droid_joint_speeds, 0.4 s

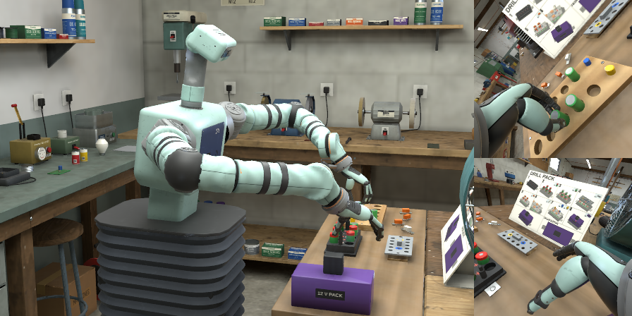R joints 64 77 -60 100 -95 43 -159, 559 -234 98, -9 50 -86, 99 17 0, 81, tips 13 -10 103, 18 89 104, 3 90 105. L joints 67 78 -69 121 67 -72 92, 501 254 47, 0 0 -100, -100 0 0, 15, tips 13 -25 104, 18 -52 105, 3 -54 105. Torso joints 231. Base. Camera 727 -1658 542, -31 93 -18, 95 31 0

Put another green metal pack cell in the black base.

[0.00, 0.00, 0.00, 0.00, 0.00, 0.00, 0.00, 0.00, 0.000, 0.000, 0.000, 0.000, 0.000, 0.000, 0.000, 0.000, 0.000, 0.03, 0.02, 0.01, 0.02, 0.06, -0.03, -0.01, 0.99, 0.000, 0.000, 0.000, -0.002, 0.002, -0.002, 0.000, 0.000, 0.000, 0.000, 0.000, 0.000, 0.000]
